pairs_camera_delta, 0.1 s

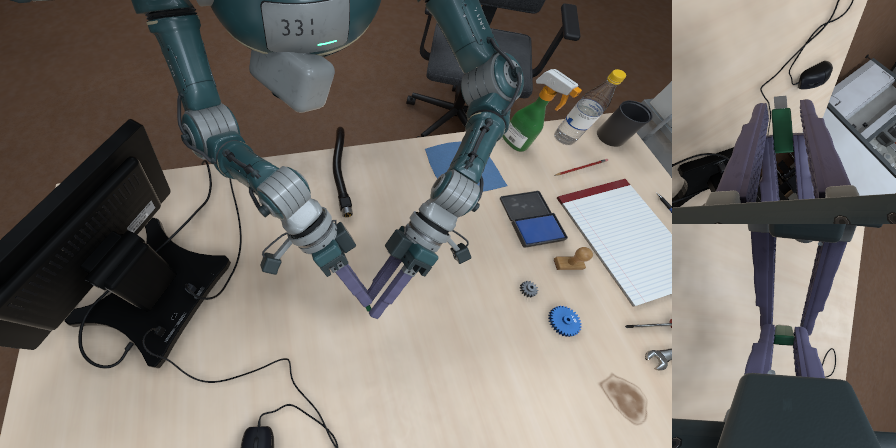R 44 118 598, 51 70 50, 22 46 -86, 17. L 64 137 610, -52 81 29, 22 45 -86, 29. Camera 753, 3 -48 -88

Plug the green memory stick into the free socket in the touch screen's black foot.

R: position x=-1 y=-1 z=-1 rotation rx=-0.1 ry=+0.0 rz=+0.0 grip=-17 | L: position x=+2 y=-4 z=-1 rotation rx=+0.0 ry=-0.1 rz=-0.1 grip=+21
